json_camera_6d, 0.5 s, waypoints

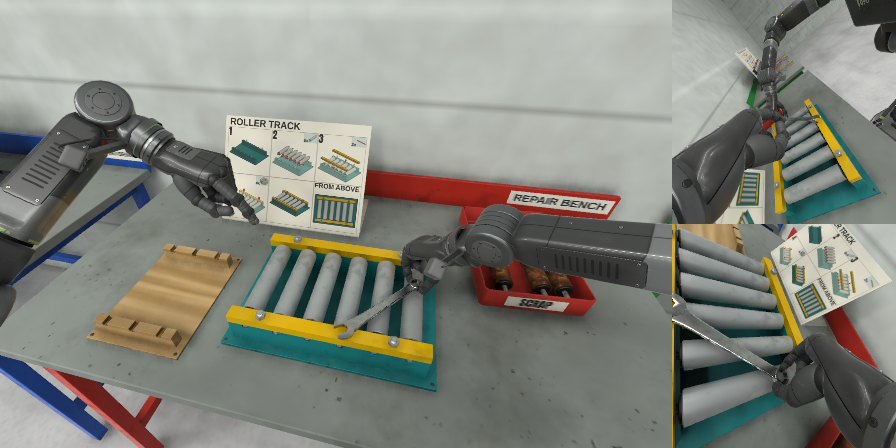R 164 120 640, 1 78 63, -56 -52 65, 10, tips 15 30 124, 15 64 125, 7 45 63, -10 42 56, -22 42 51. L -187 -10 526, 26 78 56, -94 9 32, 0, tips 32 -78 95, 28 -109 121, 5 -40 64, -10 -38 59, -22 -37 55. Base. Camera 574, -1 -78 -63
{"right": {"position": [0.164, 0.120, 0.640], "rotation": [-0.827, 0.357, -0.434, -0.562, -0.515, 0.647], "gripper": 0.010, "thumb": [0.015, 0.030, 0.124], "index": [0.015, 0.064, 0.125], "middle": [0.007, 0.045, 0.063], "ring": [-0.010, 0.042, 0.056], "little": [-0.022, 0.042, 0.051]}, "left": {"position": [-0.187, -0.010, 0.526], "rotation": [-0.199, 0.613, -0.764, -0.943, 0.091, 0.319], "gripper": 0.000, "thumb": [0.032, -0.078, 0.095], "index": [0.028, -0.109, 0.121], "middle": [0.005, -0.040, 0.064], "ring": [-0.010, -0.038, 0.059], "little": [-0.022, -0.037, 0.055]}, "base": [0.000, 0.000, 0.000]}

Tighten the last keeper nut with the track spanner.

{"right": {"position": [0.165, 0.107, 0.629], "rotation": [-0.828, 0.357, -0.433, -0.561, -0.513, 0.649], "gripper": 0.000, "thumb": [0.016, 0.039, 0.121], "index": [0.017, 0.054, 0.122], "middle": [0.006, 0.045, 0.063], "ring": [-0.011, 0.043, 0.055], "little": [-0.022, 0.042, 0.051]}, "left": {"position": [-0.187, -0.010, 0.526], "rotation": [-0.199, 0.613, -0.764, -0.944, 0.090, 0.318], "gripper": 0.000, "thumb": [0.032, -0.078, 0.094], "index": [0.028, -0.109, 0.122], "middle": [0.005, -0.040, 0.064], "ring": [-0.010, -0.037, 0.058], "little": [-0.021, -0.037, 0.055]}, "base": [0.000, 0.000, 0.000]}
